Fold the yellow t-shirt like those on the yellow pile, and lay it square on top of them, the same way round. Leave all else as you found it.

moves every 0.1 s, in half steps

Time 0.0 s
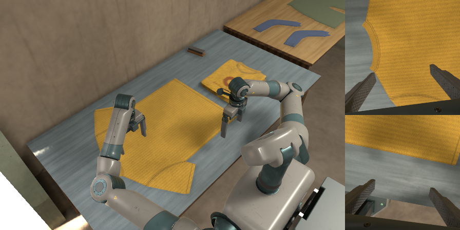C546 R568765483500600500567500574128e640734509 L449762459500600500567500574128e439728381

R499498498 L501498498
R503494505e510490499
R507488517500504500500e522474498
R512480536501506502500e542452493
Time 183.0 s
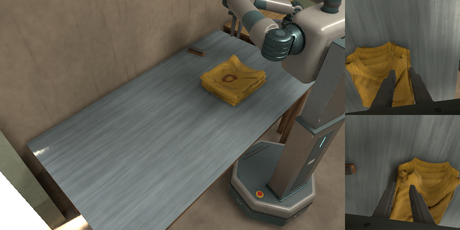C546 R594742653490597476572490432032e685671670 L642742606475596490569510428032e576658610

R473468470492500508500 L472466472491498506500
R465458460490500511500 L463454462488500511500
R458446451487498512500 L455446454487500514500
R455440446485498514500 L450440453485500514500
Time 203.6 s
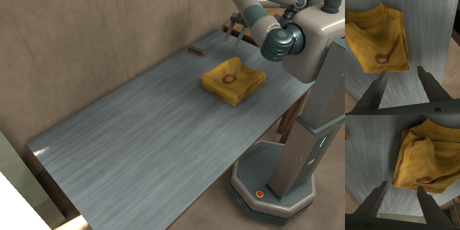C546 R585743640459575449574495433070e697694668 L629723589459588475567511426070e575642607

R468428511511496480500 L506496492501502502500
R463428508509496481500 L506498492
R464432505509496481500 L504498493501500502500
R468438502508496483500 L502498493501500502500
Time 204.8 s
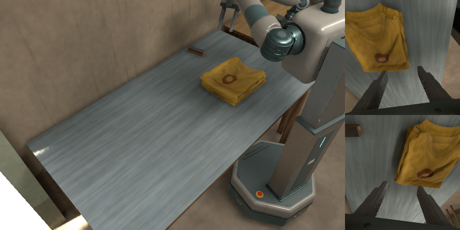C546 R575724643476586455575487435070e676674667 L630722588457587476566512426070e578641608

hold
hold
hold
hold
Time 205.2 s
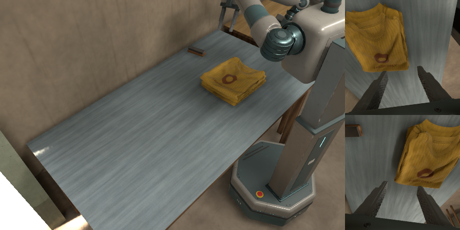C546 R575724643476586455575487435070e676674667 L630722588457587476566512426070e578641608

hold
hold
hold
hold
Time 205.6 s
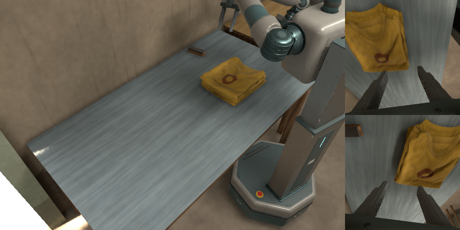C546 R575724643476586455575487435070e676674667 L630722588457587476566512426070e578641608

done
